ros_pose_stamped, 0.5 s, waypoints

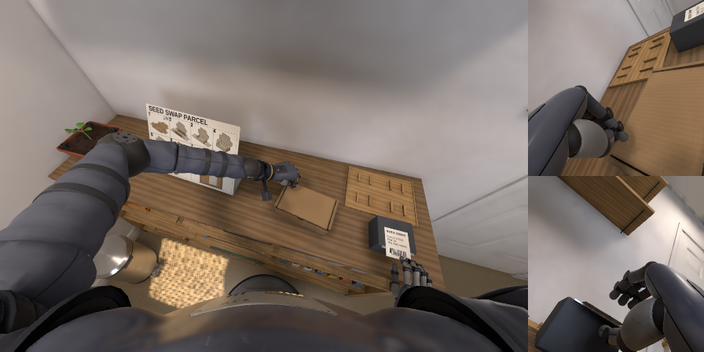R 221 -432 898, 94 -27 -20, 19 -6 98, 37, tips 15 21 125, 21 73 125, 4 72 125, -12 73 122, -28 75 109. L 496 -109 928, 7 -30 -95, -30 90 -31, 0, tips 13 -56 118, 21 -43 122, 4 -53 126, -13 -51 121, -28 -53 109. Base. Head 0 56. Camera 121 0 1548, 56 0 -83, 0 -100 0
right_pose: {position: {x: 0.2209, y: -0.4319, z: 0.8984}, orientation: {x: 0.620, y: 0.465, z: 0.380, w: 0.505}}
right_gripper: {position: 0.0367}
right_thumb: {thumb_x: 0.0153, thumb_y: 0.0207, thumb_z: 0.1247}
right_index: {index_x: 0.0209, index_y: 0.0727, index_z: 0.1253}
right_middle: {middle_x: 0.0038, middle_y: 0.0721, middle_z: 0.1250}
right_ring: {ring_x: -0.0124, ring_y: 0.0735, ring_z: 0.1217}
right_little: {little_x: -0.0275, little_y: 0.0752, little_z: 0.1094}
left_pose: {position: {x: 0.4958, y: -0.1092, z: 0.9279}, orientation: {x: -0.158, y: 0.975, z: -0.155, w: 0.009}}
left_gripper: {position: 0.0000}
left_thumb: {thumb_x: 0.0134, thumb_y: -0.0565, thumb_z: 0.1184}
left_index: {index_x: 0.0206, index_y: -0.0434, index_z: 0.1223}
left_middle: {middle_x: 0.0035, middle_y: -0.0526, middle_z: 0.1260}
left_ring: {ring_x: -0.0127, ring_y: -0.0508, ring_z: 0.1213}
left_little: {little_x: -0.0278, little_y: -0.0530, little_z: 0.1092}
base: {forward: 0.0000, left: 0.0000, turn_left: 0.000}
head: {pan: 0.001, tilt: 0.976}

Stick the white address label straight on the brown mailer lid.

right_pose: {position: {x: 0.2437, y: -0.4385, z: 0.8943}, orientation: {x: 0.618, y: 0.460, z: 0.384, w: 0.509}}
right_thumb: {thumb_x: 0.0154, thumb_y: 0.0206, thumb_z: 0.1247}
right_middle: {middle_x: 0.0038, middle_y: 0.0722, middle_z: 0.1250}
right_ring: {ring_x: -0.0125, ring_y: 0.0740, ring_z: 0.1217}
right_little: {little_x: -0.0276, little_y: 0.0746, little_z: 0.1087}
left_pose: {position: {x: 0.4959, y: -0.1091, z: 0.9278}, orientation: {x: -0.158, y: 0.975, z: -0.155, w: 0.009}}
left_thumb: {thumb_x: 0.0204, thumb_y: -0.0791, thumb_z: 0.1027}
left_index: {index_x: 0.0192, index_y: -0.0296, index_z: 0.1145}
left_middle: {middle_x: 0.0050, middle_y: -0.0393, middle_z: 0.1187}
left_ring: {ring_x: -0.0127, ring_y: -0.0509, ring_z: 0.1214}
left_little: {little_x: -0.0278, little_y: -0.0533, little_z: 0.1092}
base: {forward: 0.0000, left: -0.0001, turn_left: 0.000}
